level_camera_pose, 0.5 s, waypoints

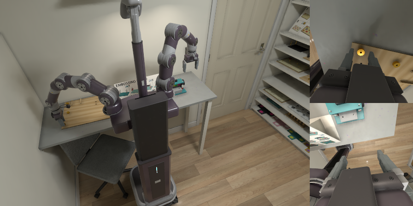R 239 765 1300, 1 100 0, 94 -1 34, 94. L -793 1052 1044, 0 100 0, -33 0 94, 46. Base. Camera 1094, -3 65 76, 100 5 0
R560691575501600500594499534094 L302763511500600500467500594046 B500500500

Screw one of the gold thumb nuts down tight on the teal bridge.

L302767511500600500467500594046
